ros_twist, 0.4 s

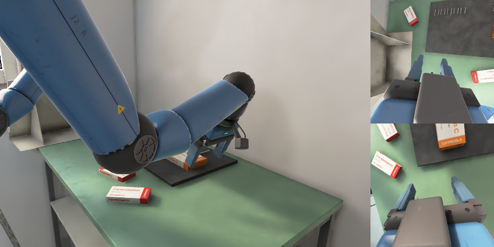R 561 -40 110, 0 44 -90, 100 0 0, 94. L 452 431 208, 55 23 -80, -5 -95 -31, 46. Base. Camera 71 -548 405, 61 74 -28, 78 -63 2

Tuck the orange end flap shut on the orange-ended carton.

right_twist: {linear: {x: 0.000, y: 0.000, z: 0.000}, angular: {x: 0.00, y: 0.00, z: 0.00}}
right_gripper: {position: 0.094}
left_twist: {linear: {x: 0.000, y: 0.000, z: 0.000}, angular: {x: 0.00, y: 0.00, z: 0.00}}
left_gripper: {position: 0.046}
cmd_vel: {linear: {x: -0.057, y: -0.097}, angular: {z: 0.001}}
